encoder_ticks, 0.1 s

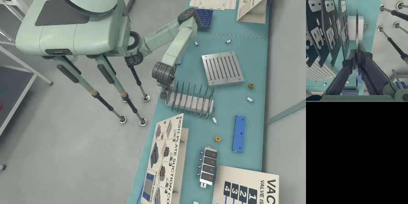R joints -16 114 65 120 54 112 -12, 453 -223 175, 5 25 -97, -98 19 0, 2. Torso joints 618. Base. Camera 501 -627 947, -15 37 -91, 99 8 -13
1870,3343,2786,3413,2661,3323,1912,2,618,0,0,2048

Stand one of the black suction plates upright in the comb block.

1793,3320,2739,3461,2649,3334,1924,0,618,0,0,2048
